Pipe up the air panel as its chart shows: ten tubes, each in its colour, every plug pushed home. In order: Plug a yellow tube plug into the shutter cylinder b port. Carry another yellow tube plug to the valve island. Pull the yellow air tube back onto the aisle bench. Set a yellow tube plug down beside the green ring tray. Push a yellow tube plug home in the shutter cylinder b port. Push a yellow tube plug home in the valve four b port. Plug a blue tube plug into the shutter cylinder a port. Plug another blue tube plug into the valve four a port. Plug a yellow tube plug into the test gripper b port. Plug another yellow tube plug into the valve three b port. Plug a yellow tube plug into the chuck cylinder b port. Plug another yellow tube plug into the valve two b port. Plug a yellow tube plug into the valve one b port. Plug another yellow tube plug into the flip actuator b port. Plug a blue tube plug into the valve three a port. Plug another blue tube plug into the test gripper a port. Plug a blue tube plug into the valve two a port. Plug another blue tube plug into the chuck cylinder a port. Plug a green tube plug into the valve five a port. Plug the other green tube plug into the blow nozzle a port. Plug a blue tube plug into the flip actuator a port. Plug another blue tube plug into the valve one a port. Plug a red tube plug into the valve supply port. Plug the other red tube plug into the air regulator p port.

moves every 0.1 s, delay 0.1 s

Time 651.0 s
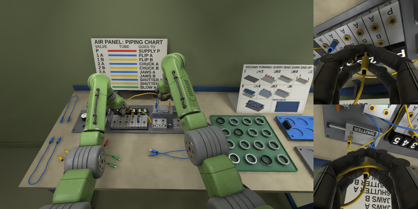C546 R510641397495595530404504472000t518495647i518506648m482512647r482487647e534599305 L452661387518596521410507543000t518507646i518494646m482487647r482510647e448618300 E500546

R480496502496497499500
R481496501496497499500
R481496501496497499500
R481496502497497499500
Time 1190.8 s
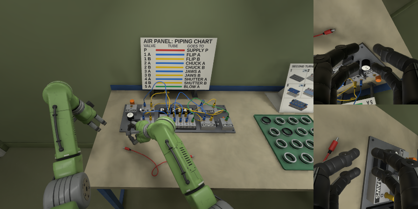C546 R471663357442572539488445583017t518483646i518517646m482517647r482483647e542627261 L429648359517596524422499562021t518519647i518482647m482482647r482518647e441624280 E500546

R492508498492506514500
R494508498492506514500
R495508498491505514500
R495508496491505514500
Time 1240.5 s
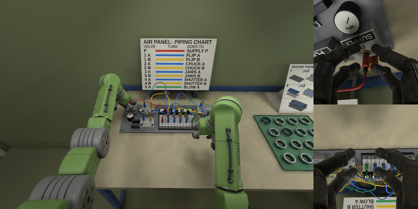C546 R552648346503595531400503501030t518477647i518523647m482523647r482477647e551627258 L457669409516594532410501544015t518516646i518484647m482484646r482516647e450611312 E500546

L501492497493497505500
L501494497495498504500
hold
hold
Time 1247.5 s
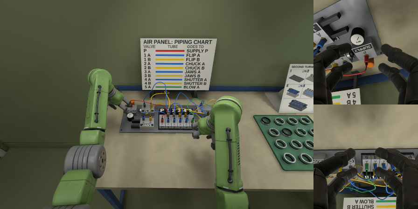C546 R552648346503595531400503501030t518477647i518523647m482523647r482477647e551627259 L450654390511595530408498540048t518532647i518468646m482468647r482532647e449616299 E500546

L492486476501498499500
L492487475
L491488475501499499500
L491490474501498499500
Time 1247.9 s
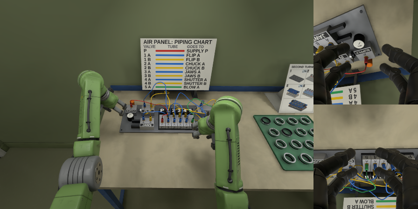C546 R552648346503595531400503501030t518477647i518523647m482523647r482477647e551627259 L446648380511594532408498538050t518533647i518467646m482467647r482533647e448619291 E500546

L492493474501498499500
L492495473501498499500t500503500i500498500m500498500r500502500
L492498472501499499500t500508500i500492500m500492500r500508500
L492499472501499499500t500513500i500487500m500487500r500513500
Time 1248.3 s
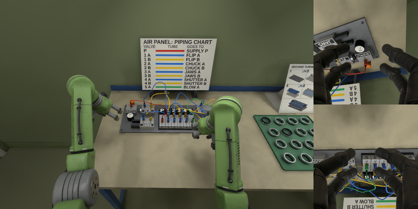C546 R552648346503595531400503501030t518477647i518523647m482523647r482477647e551627259 L443645369512593535406498535051t518533647i518466646m482467647r482533647e447622281 E500546

L492500472502499499500t500516500i500483500m500483500r500517500
L493500471502499499500t500517500i500482500m500482500r500518500
L494500471502499499500t500519500i500482500m500482500r500518500
L494500472502500499500t500515500i500482500m500482500r500518500
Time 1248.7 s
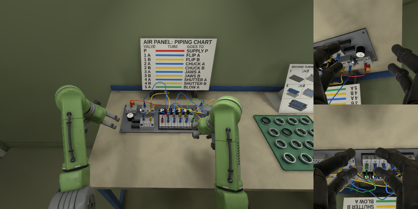C546 R552648346503595531400503501030t518477647i518523647m482523647r482477647e551627259 L440645358512592538406498534087t518552647i518449647m482449647r482551647e447625270 E500546

L494501472502500499500t500515500i500483500m500483500r500517500
L494501472502499499500t500508500m500489499
L495502474502499499500t500506500
L496501477502500499500t500504499r500501500
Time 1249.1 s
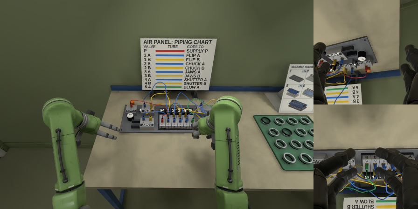C546 R552648346503595531400503501030t518477647i518523647m482523647r482477647e551627259 L437645347513590542406498533126t518571647i518427647m482427647r482573647e448628259 E500546

L497501481501500499500t500502500m500499500
L497500486
L498500492t500499500
L500500497500500500500
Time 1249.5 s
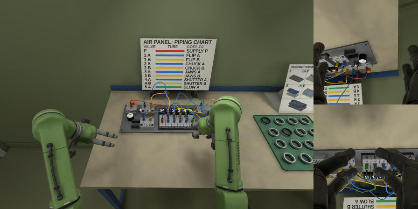C546 R552648346503595531400503501030t518477647i518523647m482523647r482477647e551628259 L435646339514589544405499532126t518575647i518426647m482426646r482574647e449630251 E500546

hold
hold
R505498498501499500500t500498500i500502500m500503500r500497500 L500499499
R511497497t500492500i500508500m500508500r500492500
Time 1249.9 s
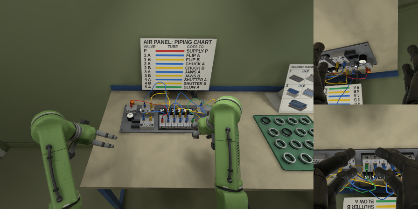C546 R552648346503595531400503501030t518477647i518523647m482523647r482477647e551627259 L435646338514589544405499532126t518574647i518426647m482426647r482574647e450630250 E500546

R518497497501499500500t500487500i500513500m500513500r500487500
R522496497502498500500t500484500i500517500m500517500r500483500
R525496496502498500500t500483500i500518500m500518500r500482500
R525496496502498500500t500483500i500519500m500519500r500481500
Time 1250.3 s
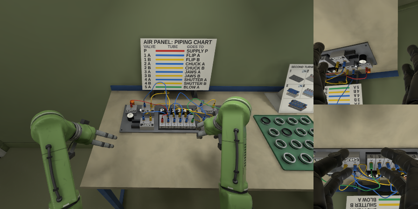C546 R559647346502594533400503499055t518464647i518535647m482535647r482465647e553628259 L435646338514589544405499532126t518574647i518426647m482426647r482574647e450630251 E500546

R525496496502498500500t500483500i500519500m500519500r500482500
R524495497502498500500t500485499i500518499m500518499r500482499
R525495497501498500500t500483499i500518499m500518499r500482499
R525496497501498500500t500485500i500516499m500516499r500484499
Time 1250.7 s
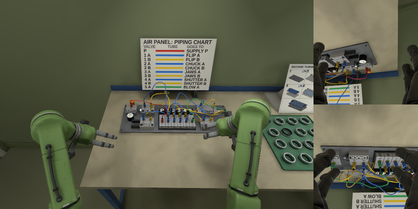C546 R569646344500593536400502496100t518442647i518558647m482558647r482442647e555628258 L435646338514589544405499532126t518574647i518426647m482426647r482574647e449630251 E500546

R525496496502498500500
R525495496502498499500t500495500
R525495496502498499500
R525495496502498500500i500500501
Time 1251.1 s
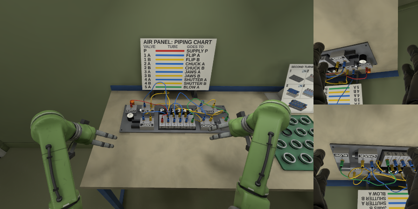C546 R580644343499593538400502493126t518427647i518574646m482574646r482426646e558627259 L435646338514589544405499532126t518574647i518426647m482426647r482574647e449630251 E500546

R525496496501498500500
R524496496501498500500
R523495496502498500500
R521496496502498500500
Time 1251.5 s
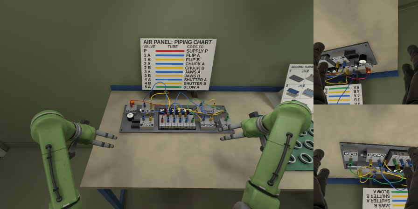C546 R591642342497592540401502489126t518426647i518574647m482574646r482426646e562626261 L435646338514589544405499532126t518574647i518426647m482426647r482574647e449630251 E500546

R517497497
R512497497
R506498498501500499500
hold
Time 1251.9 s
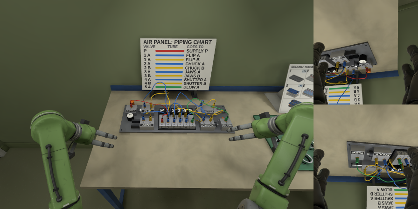C546 R597641341497591541401502488126t518426647i518574647m482574646r482426646e564625262 L435646338514589544405499532126t518574647i518426647m482426647r482574647e449630251 E500546

R500499499
hold
hold
hold
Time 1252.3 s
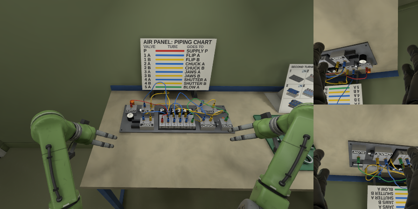C546 R598641341497591542401503488126t518426647i518574647m482574646r482426646e565625262 L435646338514589544405499532126t518574647i518426647m482426647r482574647e449630251 E500546

hold
hold
hold
hold
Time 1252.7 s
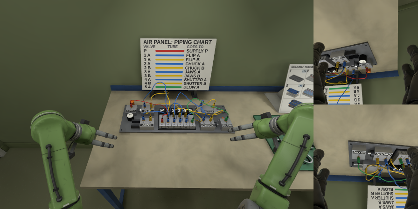C546 R598641341497591542401503488126t518426647i518574647m482574646r482426646e564625262 L435646338514589544405499532126t518574647i518426647m482426647r482574647e449630251 E500546

hold
hold
hold
hold
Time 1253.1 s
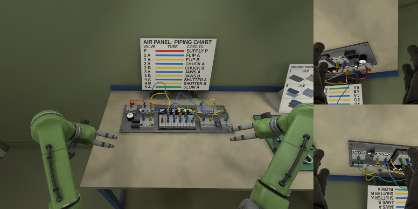C546 R598641341497591542401503488126t518426647i518574647m482574646r482426646e564625262 L435646338514589544405499532126t518574647i518426647m482426647r482574647e449630251 E500546

done
